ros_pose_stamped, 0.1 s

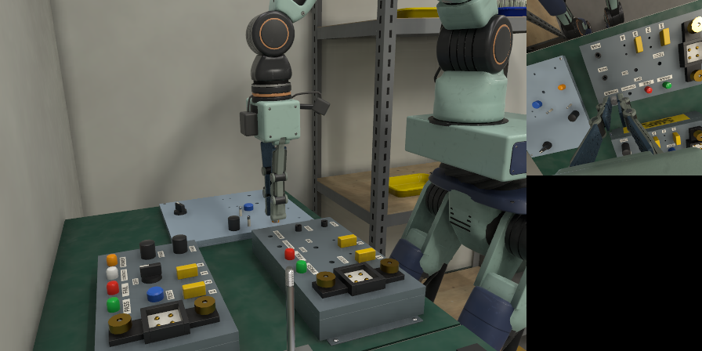R 467 39 89, -1 0 -100, 0 100 0, 14. Base. Camera 713 704 348, -31 -91 -28, -94 33 -3
pose: {position: {x: 0.4671, y: 0.0392, z: 0.0894}, orientation: {x: -0.002, y: -1.000, z: 0.001, w: 0.003}}
gripper: {position: 0.0144}
base: {forward: 0.0000, left: 0.0000, turn_left: 0.000}

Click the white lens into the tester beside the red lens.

pose: {position: {x: 0.4734, y: 0.0670, z: 0.0812}, orientation: {x: -0.002, y: -1.000, z: -0.001, w: 0.001}}
gripper: {position: 0.0000}
base: {forward: -0.0001, left: 0.0001, turn_left: 0.000}
